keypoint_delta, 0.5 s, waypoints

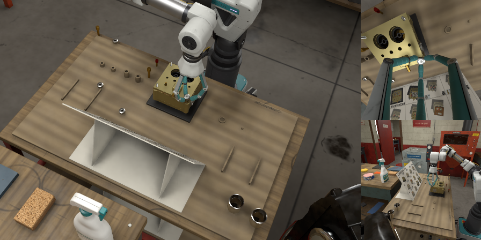R 97 1124 861, 0 100 0, 23 0 -97, 21, tips 0 -17 201, 15 9 200, -15 9 200. Base. Camera 1250, 5 83 56, 100 -7 0

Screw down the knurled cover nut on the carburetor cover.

R500501499505500485495500517t500523491i473484488m526485488 B500500500
